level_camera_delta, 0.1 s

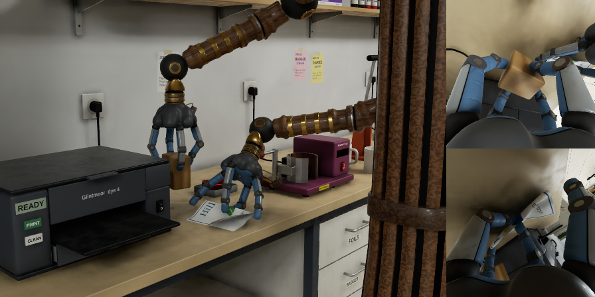R 0 459 1522, -42 72 -56, -44 -70 -57, 0, tips 0 -27 177, 116 0 177, 0 -8 174, -115 0 177. L -146 343 1622, -1 100 0, 95 0 32, 56, tips 0 39 178, 47 0 178, 0 -37 178, -49 0 178. Camera 494, 0 18 98, 100 1 0

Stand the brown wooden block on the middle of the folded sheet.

R500500500500500500500t500506497i500500500m500497497r500500500 L527493465499503499485t500483493i474499490m499526487r526501491
